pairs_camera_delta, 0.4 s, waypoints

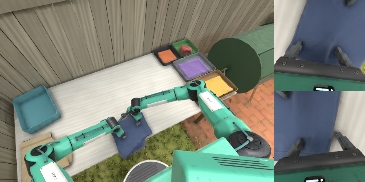R -33 217 1098, -15 62 77, -67 -64 38, 96. L -123 290 1049, 11 44 89, 67 63 -39, 96. Base. Camera 1067, 2 -53 -85

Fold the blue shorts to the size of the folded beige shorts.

R: position x=-15 y=-25 z=+16 rotation rx=+0.1 ry=+0.0 rz=+0.1 grip=-1 | L: position x=-18 y=-28 z=+18 rotation rx=+0.4 ry=-0.2 rz=-0.2 grip=-1 | base forward=+0 left=+0 turn_left=+0.0
